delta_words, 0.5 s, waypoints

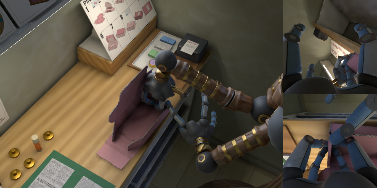R 104 1154 926, -6 99 11, -97 -3 -25, 10, tips 0 -16 170, 15 3 169, 3 14 169, -13 -4 170. L 259 1150 882, -8 14 99, -34 93 -16, 195, tips 0 110 179, 110 0 179, 0 -110 179, -113 -3 177. Base. Camera 1983, 3 77 64, 100 -4 0

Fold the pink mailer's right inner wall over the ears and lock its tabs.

R right 2 down 4 away 2 tipright 1 close 10t500505496i489494493m499491495r509507495 L right 1 down 10 near 1 tipnear 3 tipright 2t500500500i500500500m500501500r512511504 B500500499
